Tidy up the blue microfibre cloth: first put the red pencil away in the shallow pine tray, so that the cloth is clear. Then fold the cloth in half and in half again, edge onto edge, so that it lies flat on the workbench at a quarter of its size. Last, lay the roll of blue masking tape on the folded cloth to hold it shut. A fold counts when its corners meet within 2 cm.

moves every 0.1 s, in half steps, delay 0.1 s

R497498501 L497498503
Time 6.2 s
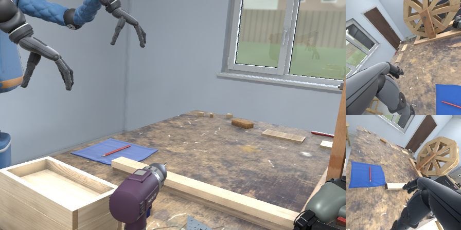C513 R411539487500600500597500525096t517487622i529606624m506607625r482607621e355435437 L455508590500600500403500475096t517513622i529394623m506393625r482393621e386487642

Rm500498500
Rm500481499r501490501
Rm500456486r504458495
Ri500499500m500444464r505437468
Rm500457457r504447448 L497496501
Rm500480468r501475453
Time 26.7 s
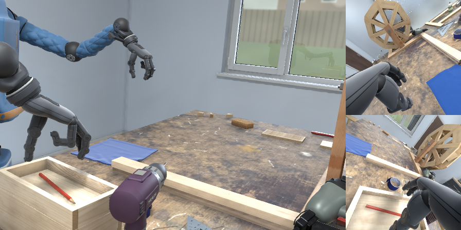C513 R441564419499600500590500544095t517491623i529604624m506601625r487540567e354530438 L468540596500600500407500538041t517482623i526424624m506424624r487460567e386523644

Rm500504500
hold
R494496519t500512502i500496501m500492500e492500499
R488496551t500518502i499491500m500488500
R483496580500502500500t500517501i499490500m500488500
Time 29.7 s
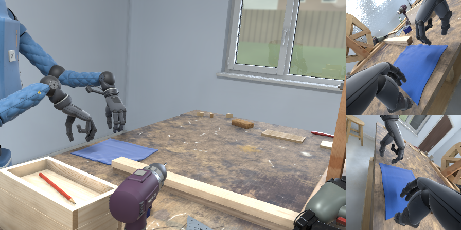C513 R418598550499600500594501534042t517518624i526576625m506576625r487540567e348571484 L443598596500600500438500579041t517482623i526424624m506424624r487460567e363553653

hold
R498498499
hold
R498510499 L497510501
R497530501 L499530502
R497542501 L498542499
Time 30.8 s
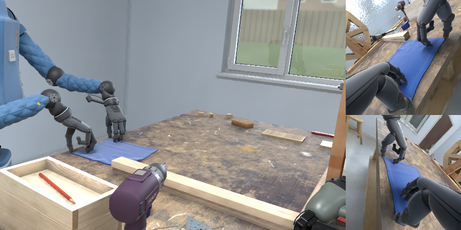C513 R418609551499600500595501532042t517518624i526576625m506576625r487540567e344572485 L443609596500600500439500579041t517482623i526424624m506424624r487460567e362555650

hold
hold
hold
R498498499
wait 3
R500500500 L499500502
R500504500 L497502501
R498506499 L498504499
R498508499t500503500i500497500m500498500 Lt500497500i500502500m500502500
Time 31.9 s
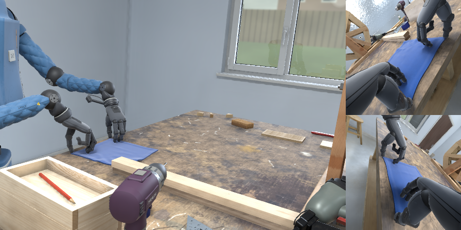C513 R418609551500600500595500532041t517518624i526575625m506576624r487540567e344572485 L443609596500600500438500579042t517482623i526424624m506424624r487460567e362555650

Rt500505500i500495500m500496500 L498504499t500495500i500504500m500504500
R502506501m500496500 L501506498
R502506501t500505500i500495500m500496500 L502506496t500496500i500504500m500504500
R502508501t500504500i500495500m500496501 L501506498t500496500i500504500m500504500
R502506501t500504500i500495500m500496501 L501506498m500503501
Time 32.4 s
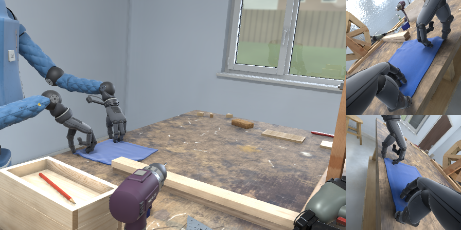C513 R419609552500600500595499532033t517522624i526571625m506571624r487540567e344572486 L444609596500600499439501579033t517478623i526429624m506428624r487460567e362555649

R502506501t500505500i500495500m500496501 L501506498t500496500i500503501m500503501
R502508501t500505500i499495500m500495500 L499506497t500496500i500503501m500503501
R500506500t500505500i499495500m500495500 L499508497t500496500i500503500m500504500
R500506500t500505500i500495500m500495500 L502508496t500496500i500505500m500504500
R503508499t500505500i499494500m500495500 L501508498t500496500i500504500m500504500
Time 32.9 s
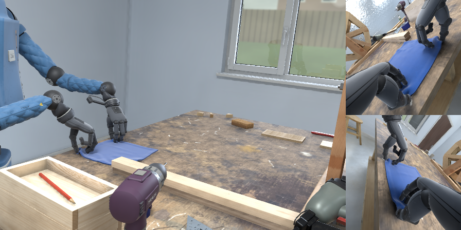C513 R421609552500600500595499532021t516527624i525565625m506564624r487540567e346572487 L445609594501600499439501579023t517474624i525435624m506434624r487460567e363554648

R501506498t500505500i499494500m500495500 L499506497t500496500m500503501
R501506498t501505500i499494500m500495500 L499506497t500495500i500504500m500503501
R500508500t501506500i499494500m500495500 L501506498t500495500i500504500m500504501
R501508498t500506500i499493500m500495500 L501506498t500495500m500504500
R501508498t500506499i499493499m500495500 L501506498t500495500i500504500m500504500
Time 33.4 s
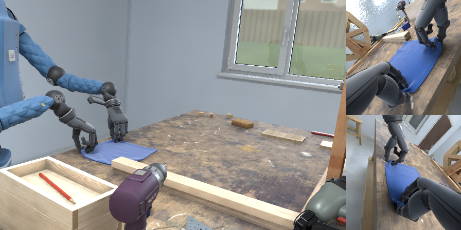C513 R422609553500600501595499532007t517534624i524557625m506557625r487540567e347572487 L446609593500600499439501579011t517468624i525441624m506441624r487460567e364554647

R501508498t500507499i499492498m500495500 L501506498t500495500m500504501
Rt500503499i500497499m500494500 Lt500494500i500503501m500504501
Ri500497499m500494499 L497506501t500493499i500504500m500504500
Rt501511497i500494498m500496498r500500499 Lt500494499i500505500m500505500
Rt502523493i499489496m500492495r500500497 Lt500497499i499506500m500506500
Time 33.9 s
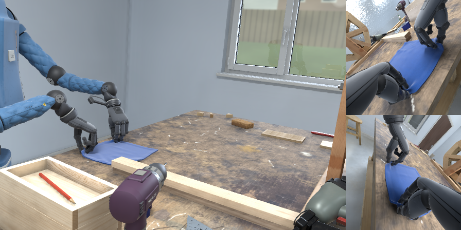C513 R423609553500600501595499532004t516533625i524553625m506553626r487540567e348572488 L446609592500600500439501579002t517465625i524445625m506446625r487460567e365553646

R495506498t504532487i499484493m500488492 L494506504i499506499m500501500
R488496501t504534486i499483493m500486492r500500497 L488496508t501489497i500504498m500504498
R480486506r500500497 L479486512t502477493i499509496m500509495r500500498
R474480510r500500497 L474480514t504467487i499513494m500514492r500500497
R473480512i498481492r500500497 L473482512t505464485i499515493m500514492
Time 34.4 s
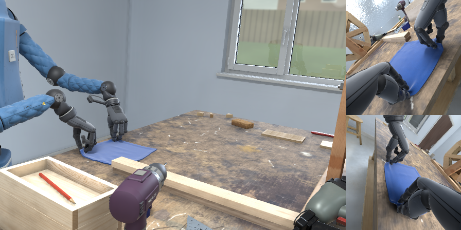C513 R421608554500600500595500532001t516535625i524553626m506553625r487540563e347572488 L444608593500600500439500579000t516466625i524449625m506449625r487460566e363554648

R482488510t504533485r500500497 L481490507m500514492r500500497
Lr500500497
Rr500501497 Li499516493
R498498499 L498496499t505465485r500500497
hold
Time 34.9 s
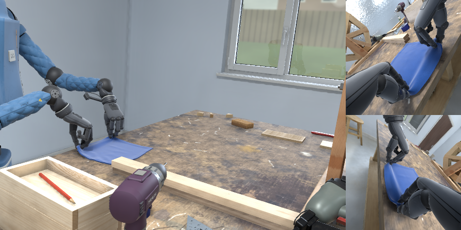C513 R418606556500600500595500532001t516535625i524553626m506553625r487541559e345573489 L441606595500600500438500579000t516465625i524449625m506451624r487460562e360555651

Rr500501499 Lr500500497
Lr500499497
R501494498r500501499 L501496498498502499500
R516478490r500501499 L515478491494500495500
R533460480 L529460485489498491500r500499499
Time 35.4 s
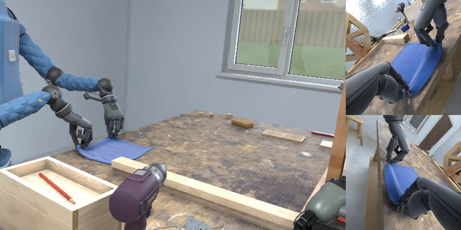C513 R418605555500600500595500532001t516535625i524553626m506553625r487542557e345573489 L441606595500600499439500579000t516465625i524449625m506451624r487459557e361555651

R548452471 L541450477487500490500r500498499
R558452465 L550452472487500490500
R566466462 L558468465487500490500
R569486459 L560486464487500490500
R563508463 L554506467487500490500
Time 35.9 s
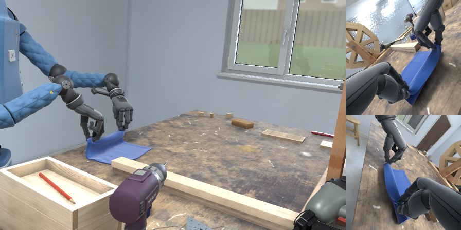C513 R432595547500600500595501532001t516535625i524553626m506553625r486543556e357570486 L454595588509599488439515578000t516465625i524449625m506451624r486457556e367551645

R552524468 L545524472489500491500e533468456
R539530476 L533532480491500491500e531466461
R527532484 L525532489493498492500e525468459
R518528489 L514530493494498493500e520472456
R512524492 L511524496496500494500e525464450
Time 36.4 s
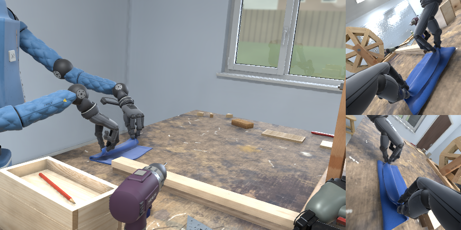C513 R446602539499600500595501532001t516535625i524553626m506553625r486543556e363568484 L466602580516596478441527576000t516464625i524449625m506451624r486457556e376542633

R509518495 L506518496495500496500
R503510497 L499508497
hold
hold
hold
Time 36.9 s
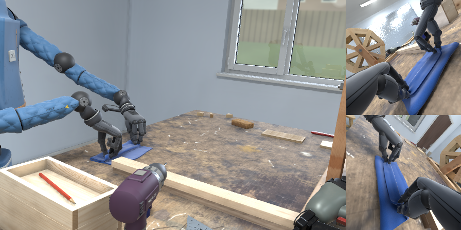C513 R449606538499600500595501532001t516535625i524553626m506553625r486543556e364568484 L469606579519595475442531575000t516464625i524449625m506451624r486457556e380535624

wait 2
Lt505465485
Rt503524490i499489495m500492495r500499502 Lt503474490i499509496m500506495r500501502
Rt501507496i500502498m500503498r500497506 Lt502493496i500495500m500494499r500501505
Rt501495499i501511500m500511500r500499507 Lt501506498i501487500m500486500r500503508
Rt501492499i501513500m500512500r500500507 L495496502t501509499i501488499m500485501r500501506
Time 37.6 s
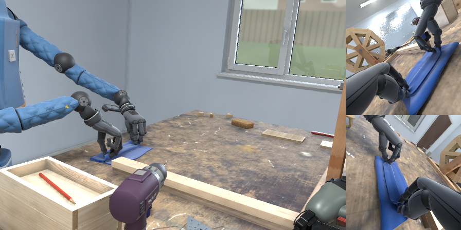C513 R448606538500600500595500532003t516536624i524555625m506555624r487541560e363568484 L469606579519595475441531575000t516463624i524445626m506447624r487458559e380535624

Rt501491500i501511499m500511501r500500506 Lt500511500i501488499m500487501r500501505
Rt500495500i500505499m500504500 Lt500506501i501494500m500494501r500500504
Ri500500499r500499502 Li500499500m500499500
R497492503t500497500i500502500m500502500 L497492503t500505500i500498500m500498500
R498476504t500492500i501508500m500508500 L498476504t500511500i501493500m500493500
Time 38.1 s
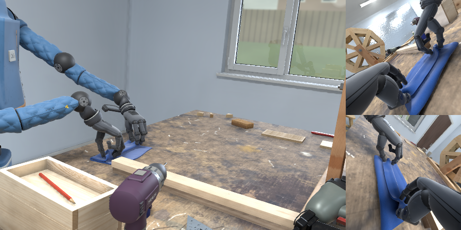C513 R448606538499600500595501532022t517528623i525566624m506566624r487540567e363568484 L469606579519595475441531575022t517472624i525433625m506433625r487459567e381535624

R498460505t500490500i501510500m500510500 L497460503t500515500i501491500m500491500e483532556
R497460512502494501500 L491454509t500508500e489518568
R495472522504482502500 L489448515502500501500t500502500e498498567
R496486529503474503500m500501500 L490444533505502504500e500484568
R495496535505468504500 L486448555508502506500
